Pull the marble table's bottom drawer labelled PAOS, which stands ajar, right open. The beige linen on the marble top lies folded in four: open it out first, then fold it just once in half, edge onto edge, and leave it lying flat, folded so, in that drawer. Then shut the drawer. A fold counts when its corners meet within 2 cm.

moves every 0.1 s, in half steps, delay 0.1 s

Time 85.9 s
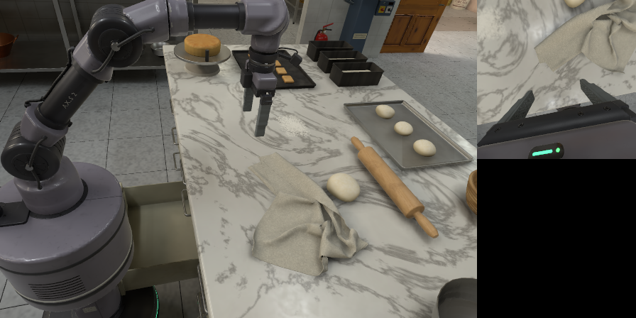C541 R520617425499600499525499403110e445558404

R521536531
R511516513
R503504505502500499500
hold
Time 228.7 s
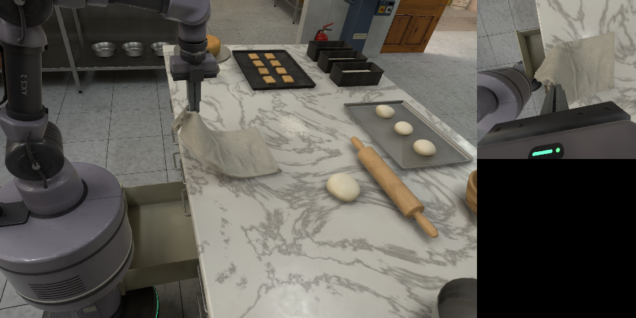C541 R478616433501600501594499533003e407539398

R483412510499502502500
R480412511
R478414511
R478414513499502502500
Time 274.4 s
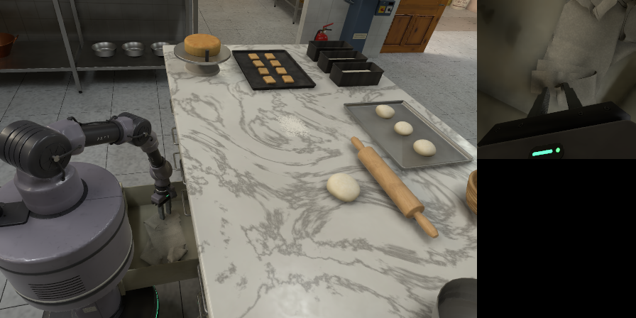C541 R438798483503599489449492414034e423657461

R500500500500500500490
hold
hold
hold
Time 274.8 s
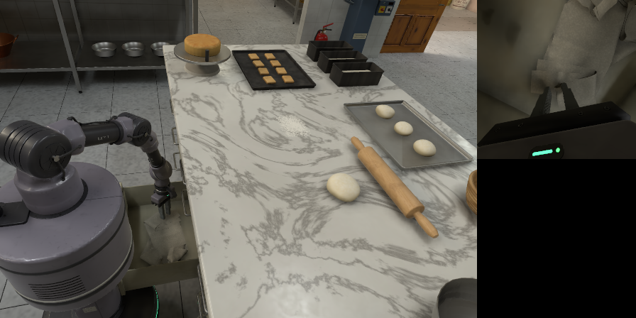C541 R438798483503599489449492414024e423657461

R500500500500500500490
R500500500500500500490
R500500500500500500503
hold
R500500500500500500494
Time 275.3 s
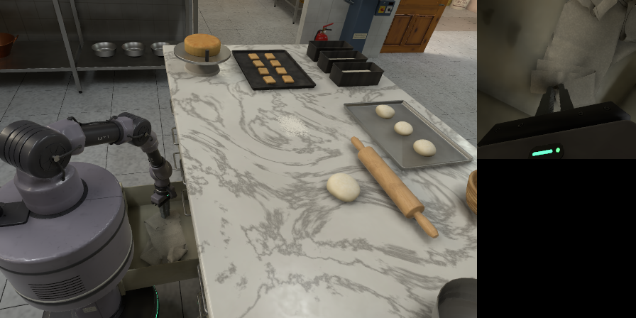C541 R438798483503599489449492414014e423657461

hold
hold
hold
hold
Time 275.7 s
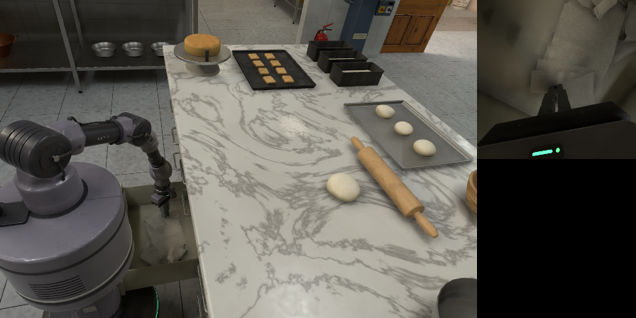C541 R438798483503599489449492414008e423657461

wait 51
R500498500500498500500
R498488501500494500500
R493476502501490502500
R491462504500486506500
R489454503500482508500
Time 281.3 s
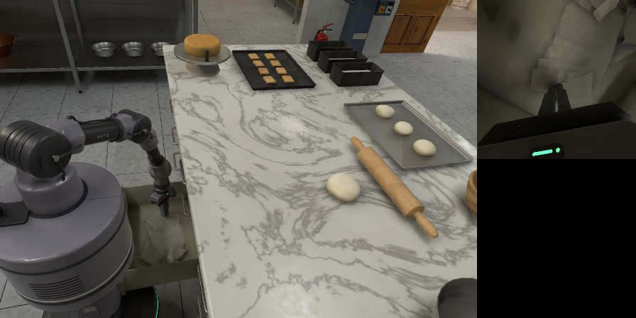C541 R438795483503599490453492412008e423653463

R489458501500482506500
R492468500498486506500
R496484501
hold
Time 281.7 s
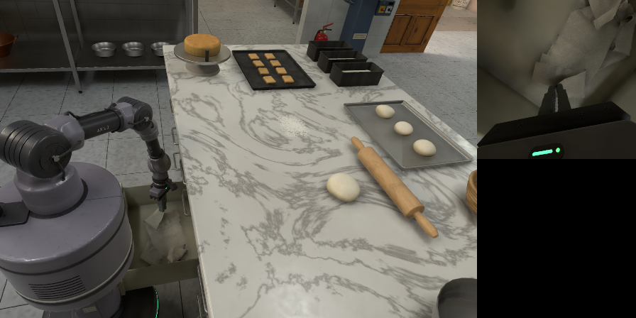C541 R436787483500600490464491407008e425644466

R500500500500500500500
hold
hold
R497494503501492502500
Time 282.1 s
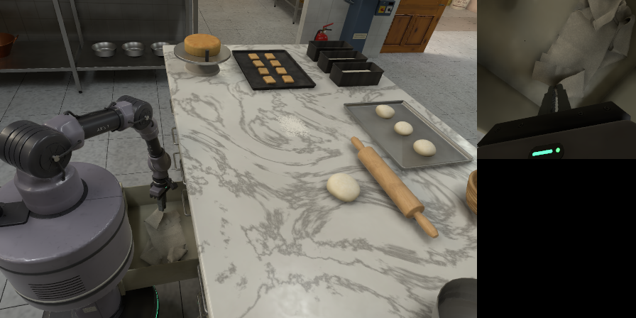C541 R435786483499599490465490407008e425643466

R494486507502482507500
R488476513504466509500
R481468516505450514500
R476460518506440516500
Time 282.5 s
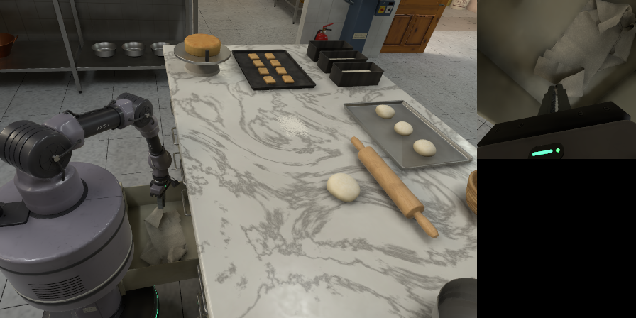C541 R434784484497600491475490404008e425640466

R474458518506438516500
R470462517508436515500
R467468514510436515500
R462474508515436514500
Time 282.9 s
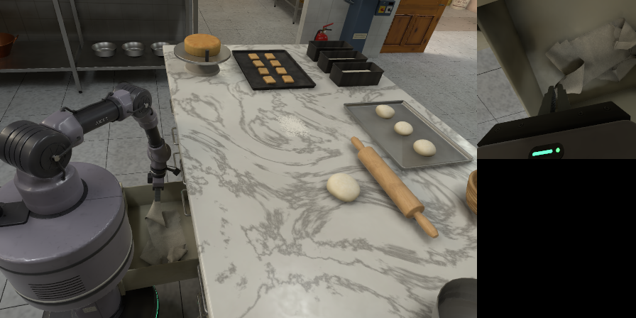C541 R428774489490599493527496404008e424632468

R459478505519436514500
R458480503519436514500
R456482500519436514500
R456484500522438512500
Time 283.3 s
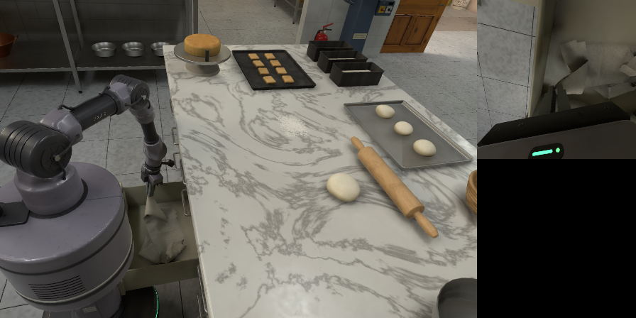C541 R419769490482598499569512428008e423626469

R454484500522438512500
R456484500520440512500
R463486500518446511500
R471490498514460510500
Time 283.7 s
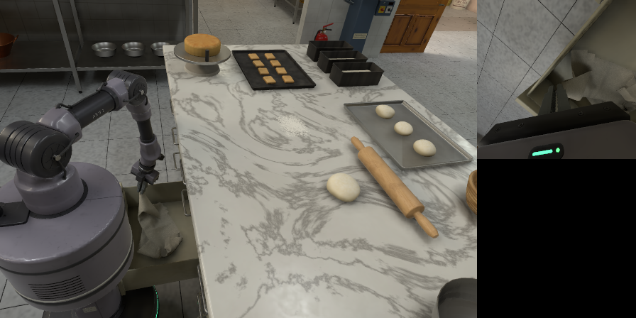C541 R410766490474596504592526470008e421622470

R482494499509476507500
R492496500503488503495
R498498499
hold
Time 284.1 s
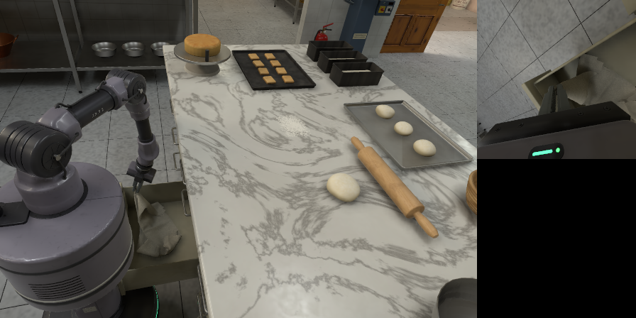C541 R406764490468595504594532491007e421622470

hold
hold
hold
hold
R496516501504496501500
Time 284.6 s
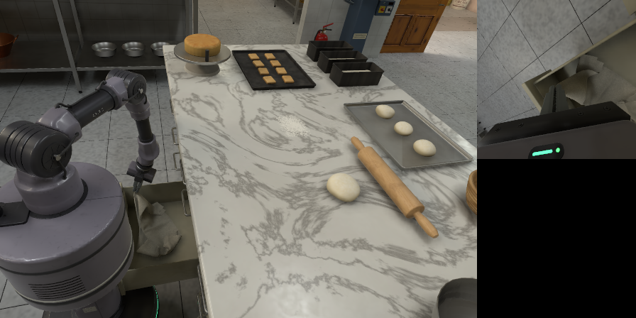C541 R406764490468595504594532492003e421622470

R491534502509490505500
R487548503513484506500
R484558504515482506500
R484562504515482506500
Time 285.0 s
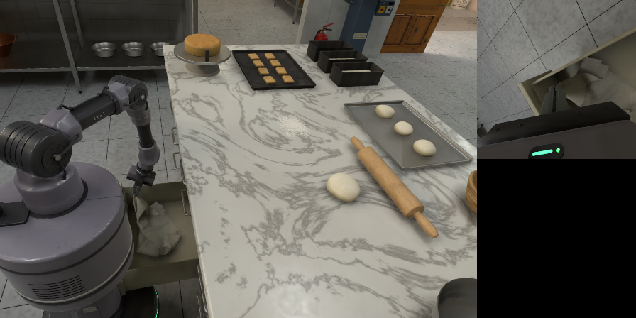C541 R404770490465593506594535501003e421629470

R488562505515482506500
R493556504513484504500
R495550503510488501500
R497548503508490500500
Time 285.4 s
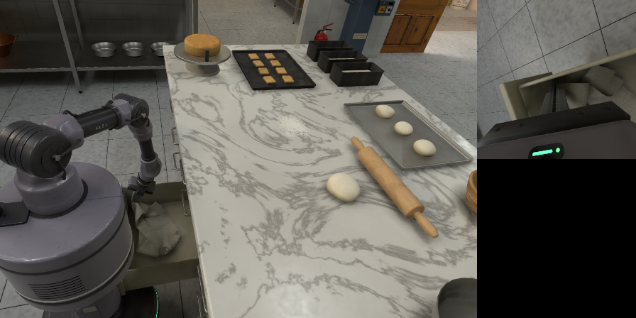C541 R401784490460591510591538517003e422644467

R499548504508490500500
R499544502508490500500
R499534502506492500511
R501520502
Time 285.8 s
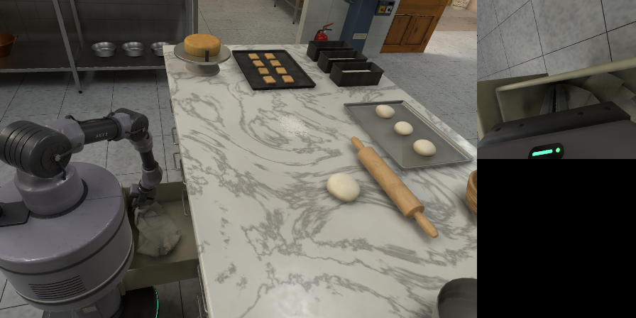C541 R400794491458590511589538526003e421656463

hold
hold
R500500500502500501514
hold
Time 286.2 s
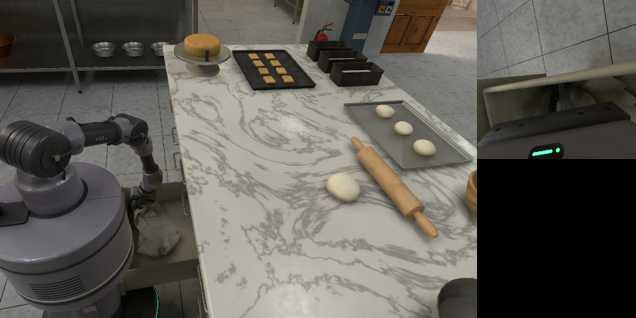C541 R400796491458590512588538528014e420659462

hold
hold
R500498500
R502484499498500499500
R505470497497500497500
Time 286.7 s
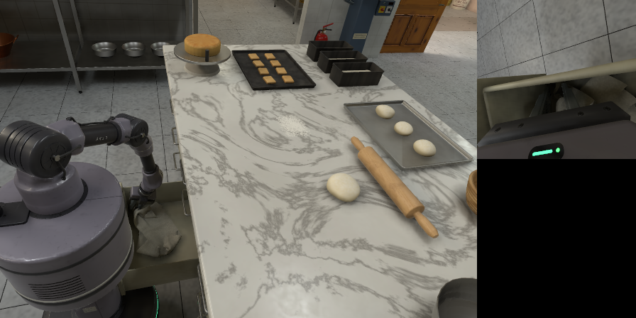C541 R400796491458590512588538528028e421658462

R509458496497500497500
R510448494495500496503
R513444491493506496500
R513442489489512495518
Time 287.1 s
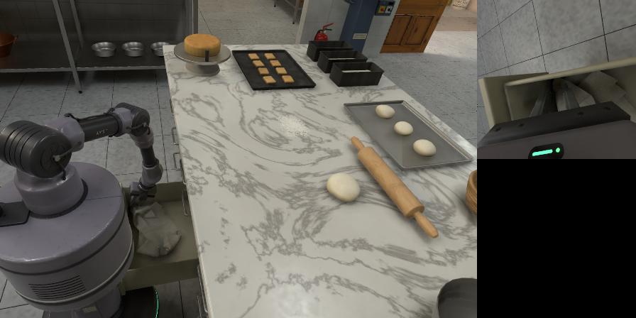C541 R402787490460591510589536527028e422648466

R519432483479528492500
R523424475472542490510
R519432476474540491500
R516446480477532492508
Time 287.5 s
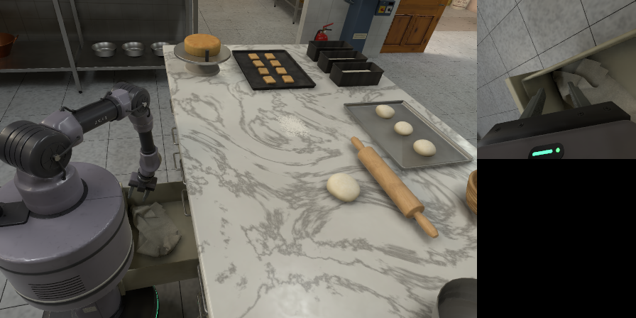C541 R407773487467594506595532504054e423630469

R514454481479530492500
R514456481479530492508
R514456481481530493500
R516458481483530493508
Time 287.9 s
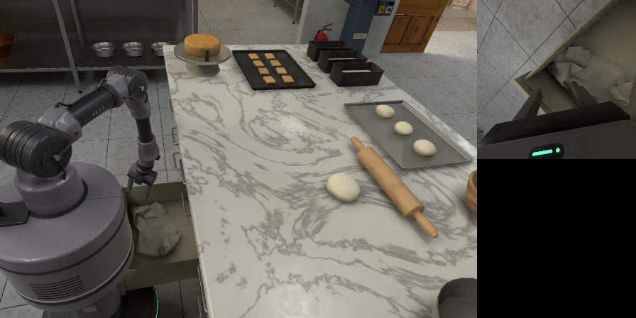C541 R410762483474597499594525476070e422618469

R516458480484530491500
R519458478482532489511
R526448468481544484500
R535442458483556481505
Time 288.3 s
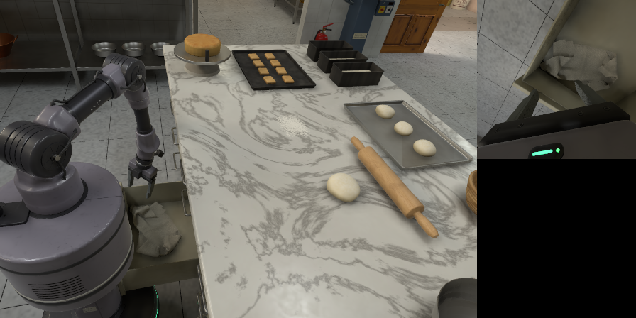C541 R414752478480598493587515452089e422608468

R532452461487550480500
R526468468490538483504
R523474471492532485500
R523474471494532486505
